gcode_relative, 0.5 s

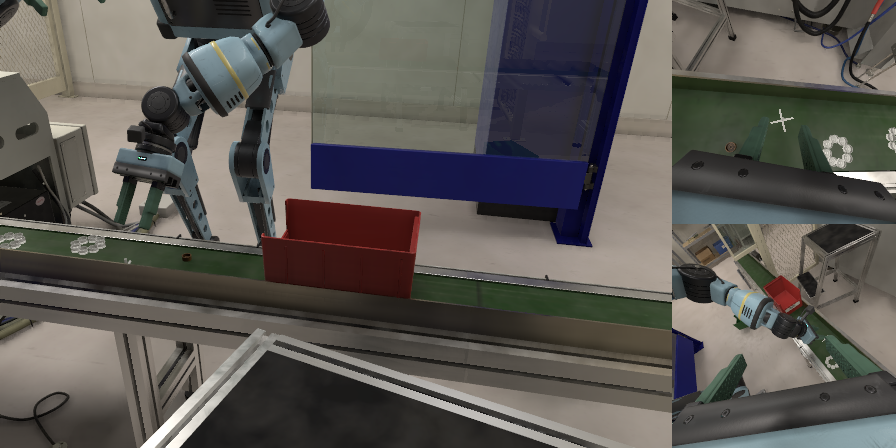R 450 -87 826, 23 77 -60, 92 -37 -12, 110. L 615 71 483, 60 -10 -79, -16 -99 1, 42. Camera 1401 580 912, -88 -16 -44, -19 98 2

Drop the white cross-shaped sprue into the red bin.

T1 G91 G1 X0.0 Y-0.1 Z0.0
T2 G91 G1 X1.2 Y-6.6 Z-3.0 A0.0 B0.1 C-1.3 S41.9
